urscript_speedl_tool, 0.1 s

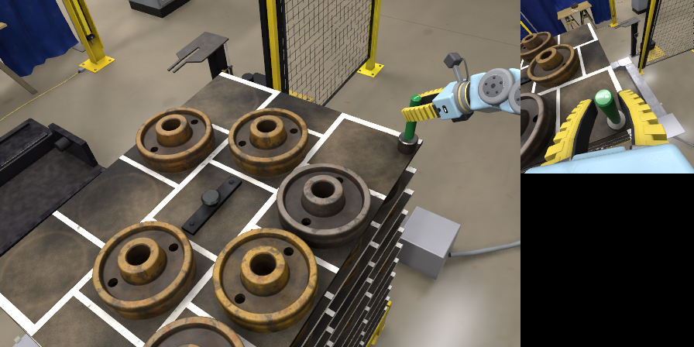R 288 687 816, -58 60 56, 69 0 72, 37. Camera 1969, -8 73 68, 99 11 0

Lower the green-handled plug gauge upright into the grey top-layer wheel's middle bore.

speedl(in_tool([0.008, 0.001, 0.002, 0.00, 0.00, 0.00]), a=5)
rq_move(255)
